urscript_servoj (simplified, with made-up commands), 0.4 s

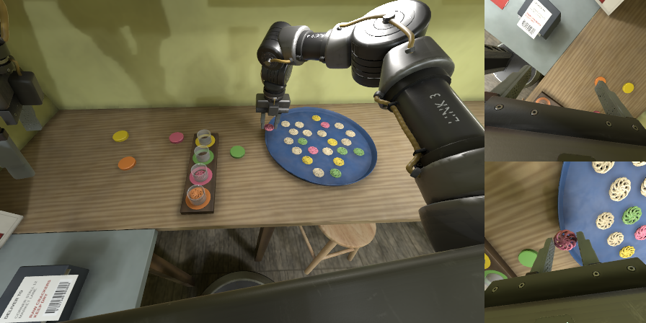R joints 104 12 -121 63 -71 24 -28, 646 -195 83, 0 0 -100, -17 -98 0, 39. L joints 156 25 -133 122 -77 49 93, 383 305 327, -11 28 -95, 93 36 0, 110. Torso joints 655. Base. Head -9 52. Camera 124 -11 545, 61 -9 -78, -15 -99 0
right: servoj([1.8179, 0.2032, -2.1046, 1.1047, -1.2417, 0.4248, -0.4879])
right: rq_move(165)
left: servoj([2.7227, 0.4305, -2.3176, 2.1260, -1.3419, 0.8529, 1.6200])
left: rq_move(0)
set_torso([0.655])
set_base([0.000, 0.000, 0.0000])
set_head([-0.1512, 0.9001])

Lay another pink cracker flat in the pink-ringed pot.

right: servoj([1.8345, 0.1312, -2.0132, 1.3188, -1.2335, 0.3501, -0.2053])
right: rq_move(170)
left: servoj([2.7223, 0.4319, -2.3172, 2.1279, -1.3409, 0.8512, 1.6219])
set_base([0.000, 0.000, -0.0006])
